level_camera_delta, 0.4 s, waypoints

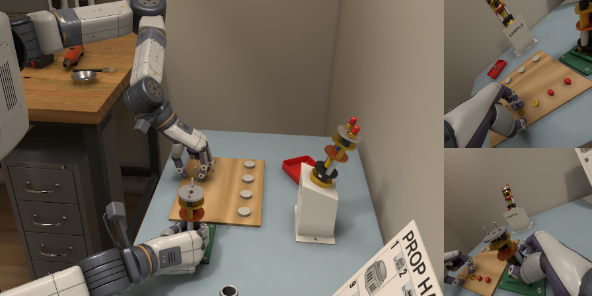R -57 611 744, 15 36 92, 99 -12 -12, 7, tips 22 31 124, 17 63 125, 6 43 72, -10 40 64, -21 39 58. L -69 632 975, 2 100 -1, -99 2 11, 21, tips 15 -29 124, 23 -65 126, 6 -65 125, -10 -40 66, -22 -39 60. Base. Camera 1475, 0 50 87, 100 -1 0

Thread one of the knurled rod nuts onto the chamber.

R500513500498500502501t493499500i498500500m500500500r500500500l500500499 L502502500500500500489t500495500i500509500m500508500r500500500l500500500 B500500500
